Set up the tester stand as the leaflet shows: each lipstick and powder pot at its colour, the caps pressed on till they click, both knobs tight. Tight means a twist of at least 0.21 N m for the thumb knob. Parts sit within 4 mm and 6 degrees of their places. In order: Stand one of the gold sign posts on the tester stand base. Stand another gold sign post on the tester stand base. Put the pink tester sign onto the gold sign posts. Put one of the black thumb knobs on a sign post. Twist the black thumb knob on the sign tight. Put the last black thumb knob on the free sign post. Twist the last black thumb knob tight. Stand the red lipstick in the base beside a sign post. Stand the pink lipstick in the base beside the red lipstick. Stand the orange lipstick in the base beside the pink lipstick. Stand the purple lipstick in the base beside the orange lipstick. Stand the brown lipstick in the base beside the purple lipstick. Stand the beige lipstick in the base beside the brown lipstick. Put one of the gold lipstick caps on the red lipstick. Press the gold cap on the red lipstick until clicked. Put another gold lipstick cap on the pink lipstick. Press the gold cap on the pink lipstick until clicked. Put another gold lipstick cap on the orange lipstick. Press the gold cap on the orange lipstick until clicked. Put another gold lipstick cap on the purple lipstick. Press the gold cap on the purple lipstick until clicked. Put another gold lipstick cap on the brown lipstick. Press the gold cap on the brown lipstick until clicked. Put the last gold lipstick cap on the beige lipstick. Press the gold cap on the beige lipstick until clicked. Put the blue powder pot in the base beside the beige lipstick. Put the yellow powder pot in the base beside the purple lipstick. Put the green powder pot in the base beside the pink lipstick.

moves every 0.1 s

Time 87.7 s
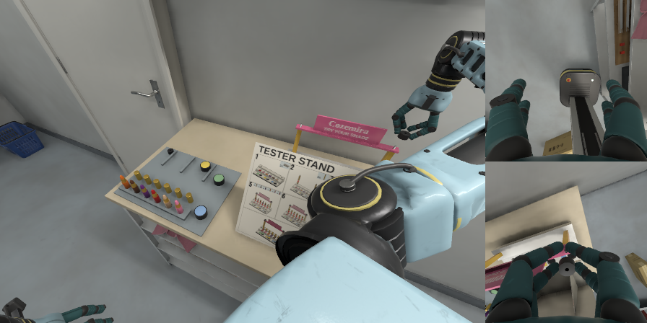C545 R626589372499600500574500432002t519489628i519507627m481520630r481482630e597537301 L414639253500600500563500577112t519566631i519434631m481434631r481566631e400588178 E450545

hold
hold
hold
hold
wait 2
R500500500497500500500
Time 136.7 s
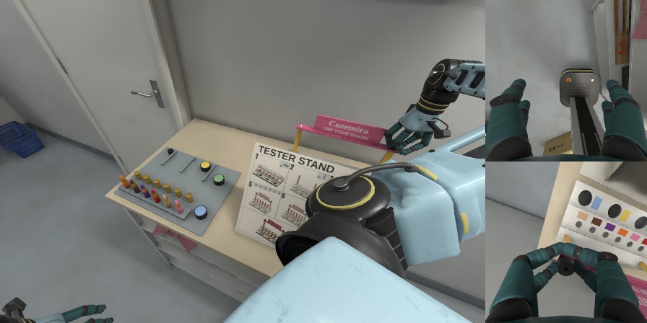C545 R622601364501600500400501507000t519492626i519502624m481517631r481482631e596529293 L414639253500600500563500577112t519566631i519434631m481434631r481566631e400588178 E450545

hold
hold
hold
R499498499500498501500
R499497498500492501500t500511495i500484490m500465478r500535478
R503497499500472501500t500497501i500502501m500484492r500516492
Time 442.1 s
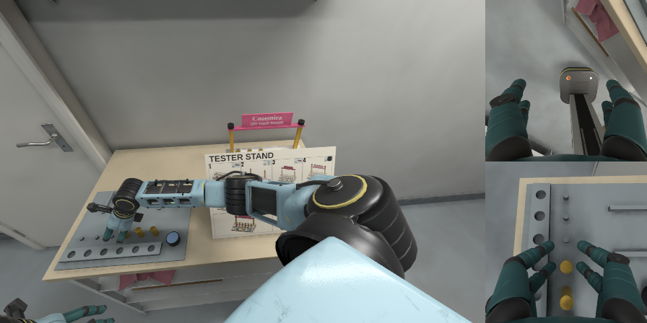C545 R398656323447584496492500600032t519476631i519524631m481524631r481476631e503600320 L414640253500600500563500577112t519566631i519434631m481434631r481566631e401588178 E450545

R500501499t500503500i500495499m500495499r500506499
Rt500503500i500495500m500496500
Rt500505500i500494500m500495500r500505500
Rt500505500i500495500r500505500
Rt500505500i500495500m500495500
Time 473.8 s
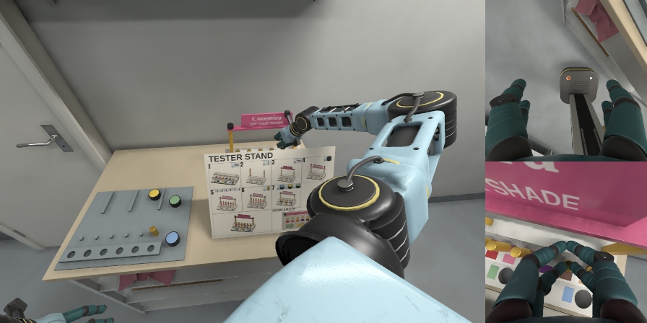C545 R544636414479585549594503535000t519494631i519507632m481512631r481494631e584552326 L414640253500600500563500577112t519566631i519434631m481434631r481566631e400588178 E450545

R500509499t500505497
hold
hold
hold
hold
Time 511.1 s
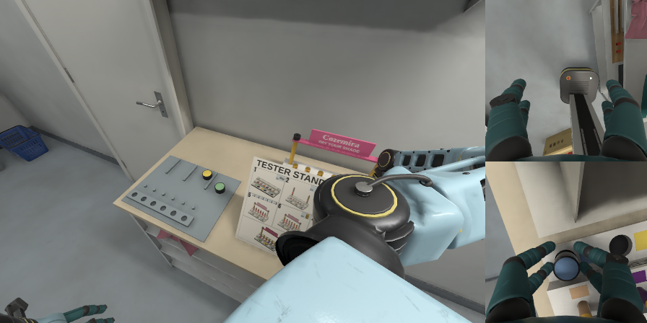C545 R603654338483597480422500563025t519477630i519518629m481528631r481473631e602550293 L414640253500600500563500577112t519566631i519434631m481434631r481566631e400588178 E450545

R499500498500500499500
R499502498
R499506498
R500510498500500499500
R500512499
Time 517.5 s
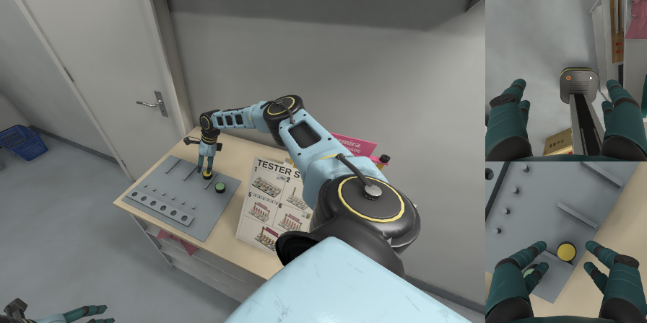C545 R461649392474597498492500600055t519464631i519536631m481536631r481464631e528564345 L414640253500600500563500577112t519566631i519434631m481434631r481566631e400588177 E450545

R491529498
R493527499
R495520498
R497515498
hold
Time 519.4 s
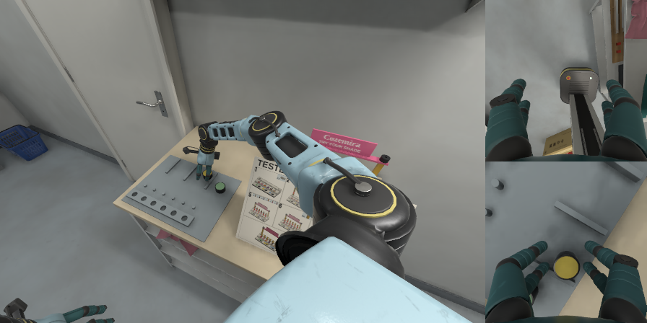C545 R458660392474597498492500600047t519469631i519532631m481532631r481468631e520573342 L414640253500600500563500577112t519566631i519434631m481434631r481566631e401588177 E450545

Rt500504500
Rt500505500i500495500m500495500r500505500
Rt500505500i500495500
Rt500505500
Rt500501499m500497499r500503499
Rt500503499i500494498m500492498r500508498
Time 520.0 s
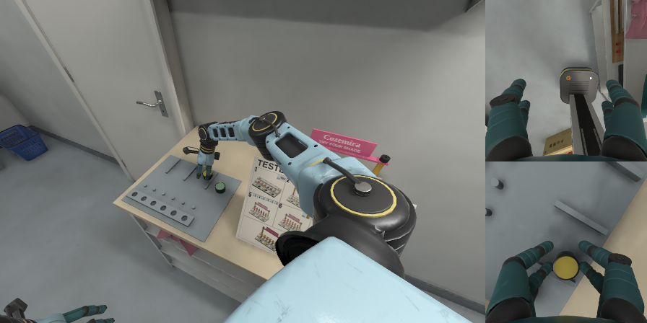C545 R458660392474597498492500600035t519475631i519526631m481528631r481472631e520573342 L414640253500600500563500577112t519566631i519434631m481434631r481566631e401588177 E450545

Rt500505498i500492497m500489497r500511497
Rt500504499i500493498m500490498
Rr500510498
hold
hold
R501490498t500497501i500506502m500496500r500503500
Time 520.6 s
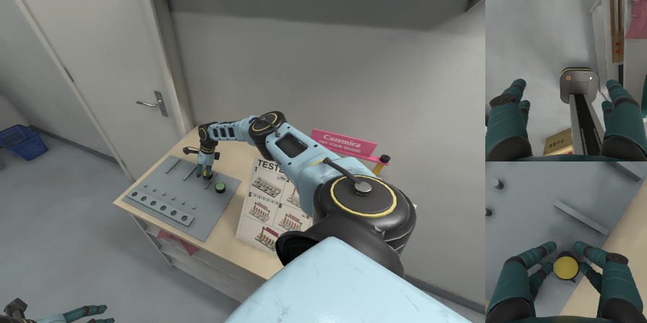C545 R458660392474597498492500600023t519479629i519518629m481528631r481473631e520573342 L414640253500600500563500577112t519566631i519434631m481434631r481566631e401588177 E450545

R502481498r500504500
R507476497500498501500t500497501m500495500r500505500
R515477495499495502500m500494500r500506500e523482507
R532481491497490503500r500507500
R548485487496485505500m500493499r500507499
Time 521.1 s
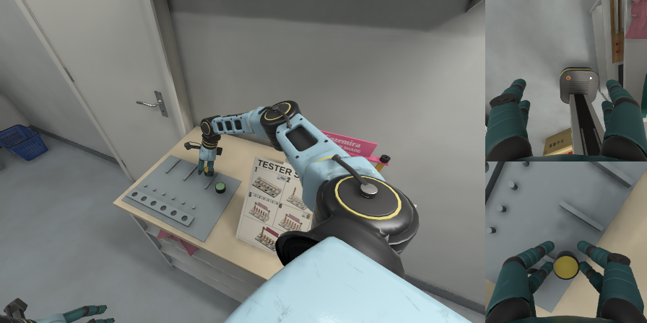C545 R461653391473596497489500599032t519476631i519524631m481528632r481472632e528567345 L414640253500600500563500577112t519566631i519434631m481434631r481566631e401588177 E450545

R562488484495481506500m500492499r500508499
R570491481495479506500m500491498r500508498
R573493480495478506500r500509498
R573494478497479505500m500490498
R573495476498479504500m500490497r500510497
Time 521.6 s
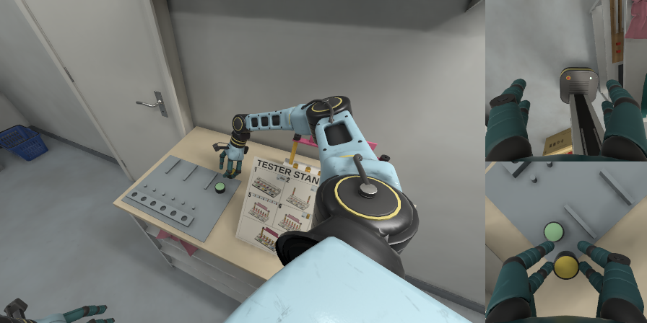C545 R488649384468593483460503592032t519476631i519524631m481528632r481473632e554564343 L414640253500600500563500577112t519566631i519434631m481434631r481566631e400588177 E450545

R572495475499480504500m500489497
R572496474499480503500r500511497
R572497473500481503500m500489497
R572498472501481502500m500488497r500512497
R572498471502481501500e541491470 Le500500502
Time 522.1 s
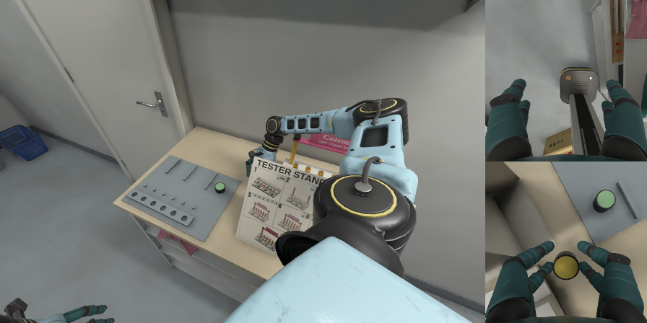C545 R518648374469592476437499578032t519476631i519524631m481527632r481473632e575560333 L414640253500600500563500577112t519566631i519434631m481434631r481566631e400588177 E450545

R571498470503481500500m500487496r500513496e539492467
R569499469504482499500e537493464
R569500467504482498500m500486496r500514496
R569500467505483497500
R569501467505483497500r500515496
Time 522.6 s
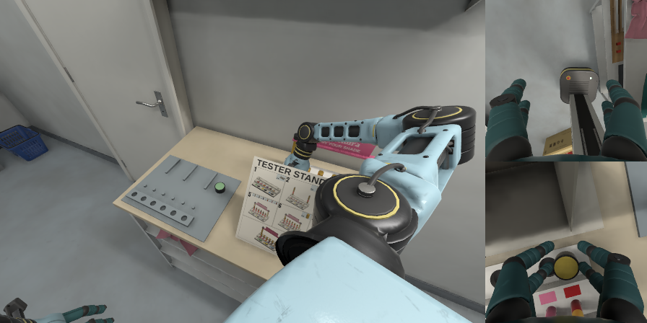C545 R543647363475593474421496561032t519476631i519524631m481527631r481473631e591555318 L414640253500600500563500577112t519566631i519434631m481434631r481566631e400588178 E450545

R569504467505484496500m500485496
R568508469504485496500r500516496e518489466
R564511472503488495500m500484496e514493471
R553514479502492495500r500517496
R539514486501496495500m500483496
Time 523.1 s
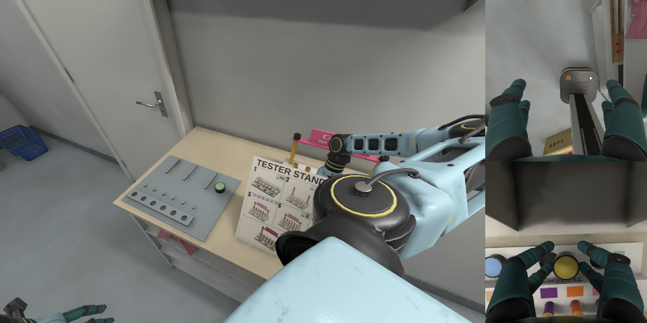C545 R571650351485596477410496543032t519476631i519524631m481527631r481473631e598551305 L414640253500600500563500577112t519566631i519434631m481434631r481566631e400588178 E450545

R523510492r500518496
R512505496
R505502497m500482495r500519495
hold
Rm500481495r500519495
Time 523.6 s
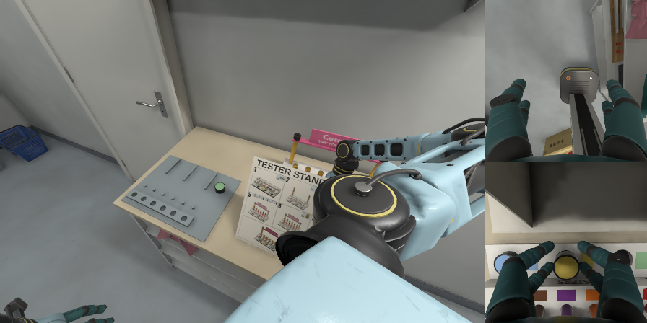C545 R579654348489597477409499541032t519476631i519524631m481527631r481473632e598552304 L414640253500600500563500577112t519566631i519434631m481434631r481566631e400588178 E450545

Rm500480495r500520495
Rr500520494
hold
Rm500479494r500521494
hold
Rm500478493r500522493
hold
Rm500477493
hold
Rr500523492
Rm500476492
R499499499r500524492
hold
Rm500475491
Rr500524491
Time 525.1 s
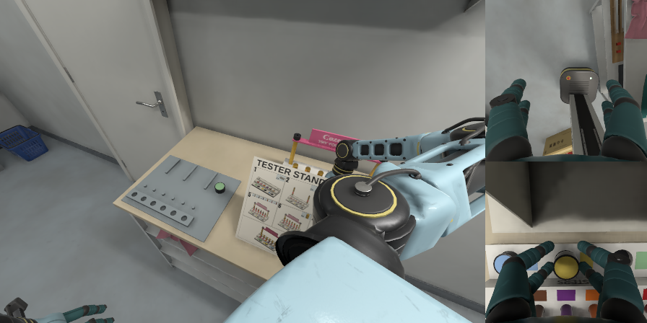C545 R579654349489597477409499541032t519476631i519524631m481527632r481473632e598552304 L414640253500600500563500577112t519566631i519434631m481434631r481566631e400588178 E450545

Rm500474491r500525491
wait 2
R501500499m500473490r500526490
R501502499
R501505499
R501509499500499499500m500472490r500527490
R501510499
R500509499m500472489
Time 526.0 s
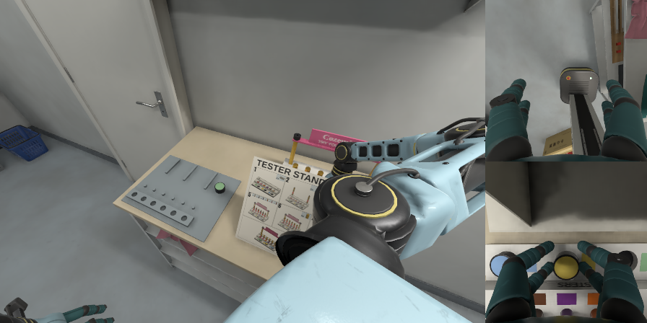C545 R579657349490597476409500541032t519476631i519524631m481527632r481474631e598553306 L414640253500600500563500577112t519566631i519434631m481434631r481566631e400588178 E450545

R500505499m500471489r500528489
hold
R500500498
Rm500470488
Rr500529488
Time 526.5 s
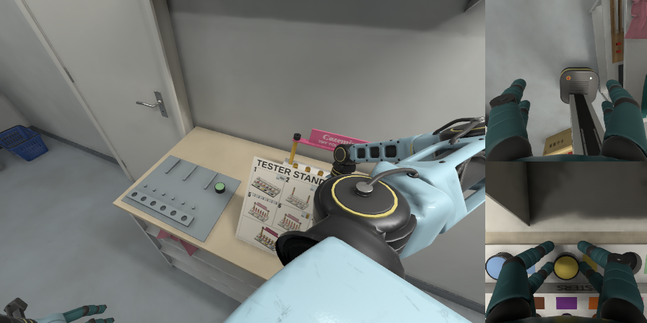C545 R579658349490597476409500540032t519476631i519524631m481527631r481474631e597553307 L414640253500600500563500577112t519566631i519434631m481434631r481566631e400588178 E450545

hold
Rt500488500i500512500m500481492r500518492
Rm500483492r500516493
Rm500484493r500515493
Rt500496500m500486494r500514495
Rm500488496r500512496
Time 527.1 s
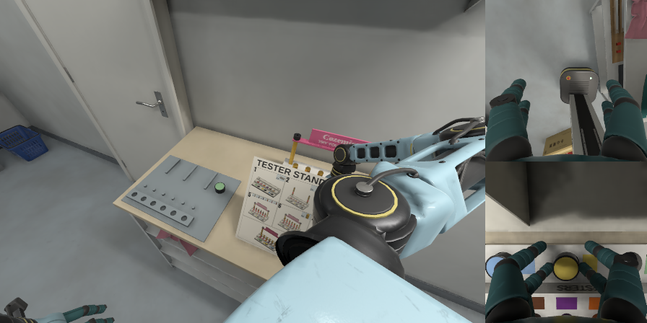C545 R579658349490597476409500540054t519464631i519535631m481527630r481473630e597553307 L414640253500600500563500577112t519566631i519434631m481434631r481566631e400588178 E450545

Rm500489497r500511497
Rm500491498r500509498
Rm500493498r500508498
Rm500494499r500506499
Rm500496499r500505499
Rm500497500r500503500
Rm500499500r500502500
Rm500500501r500500501
Rm500501501r500499501
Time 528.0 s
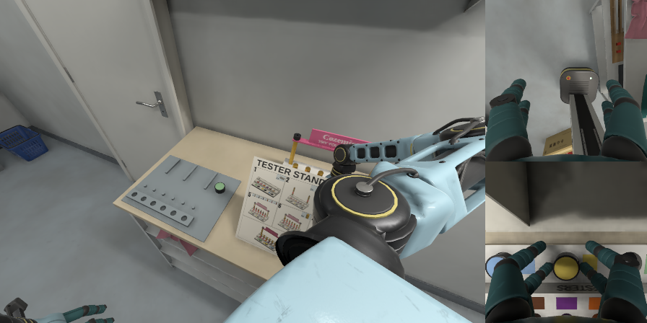C545 R579658349490597476409500540056t519464631i519536631m481529630r481471630e597553307 L414640253500600500563500577112t519566631i519434631m481434631r481566631e400588178 E450545

Rm500503501r500498501
Rm500504501r500497501
Rm500506500r500495500
Rm500505500r500494500
Rm500504500
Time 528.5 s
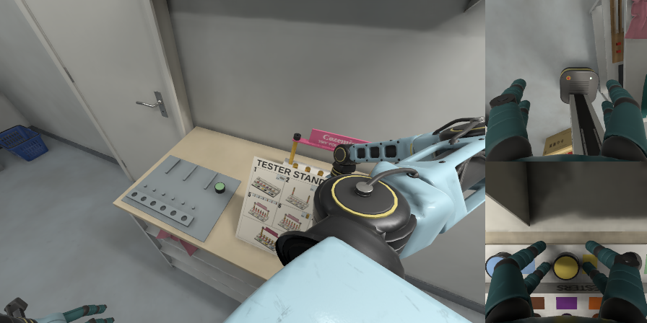C545 R579658349490597476409500540056t519464631i519536631m481534631r481466631e597553307 L414640253500600500563500577112t519566631i519434631m481434631r481566631e400588178 E450545

hold
hold
R501491501
R501484503
R498479504500500501500
R492480505499499501500
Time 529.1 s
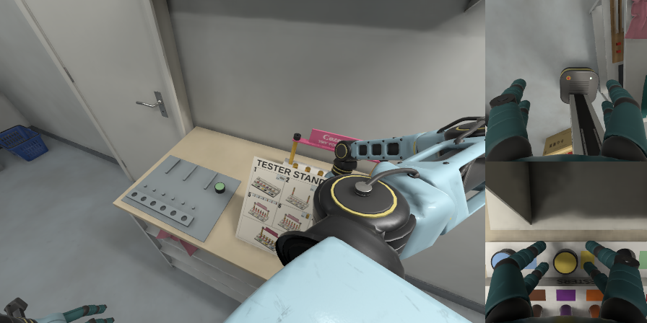C545 R579655350490597476409500540056t519464631i519536631m481536631r481464631e598552305 L414640253500600500563500577112t519566631i519434631m481434631r481566631e400588178 E450545

R479484507497497502500
R464487510496495503500
R449491513495493504500
R439493515494491504500
R435496516495491504500
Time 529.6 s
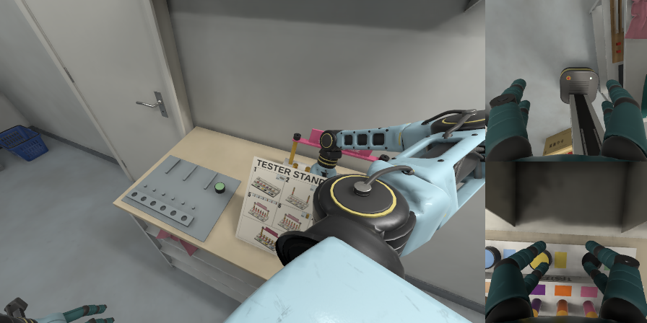C545 R564650354488595470406499534056t519464631i519536631m481536631r481464631e594553313 L414640253500600500563500577112t519566631i519434631m481434631r481566631e400588178 E450545

R433497517495490503500
R433499518496491503500
R434500520497491503500
R434502521499491502500
R434503521500491502500
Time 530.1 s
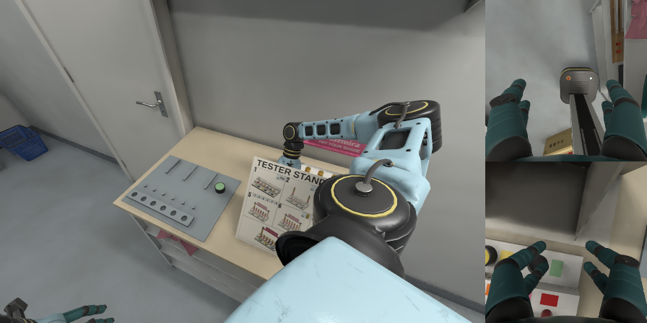C545 R537649362489592463402497521056t519464631i519536631m481536631r481464631e581558329 L414640253500600500563500577112t519566631i519434631m481434631r481566631e400588178 E450545

R435503521500491501500
R434503521501491501500
R434502519502491501500e445511527
R433501517503491500500e443509522
R432498513506491500500e446505517
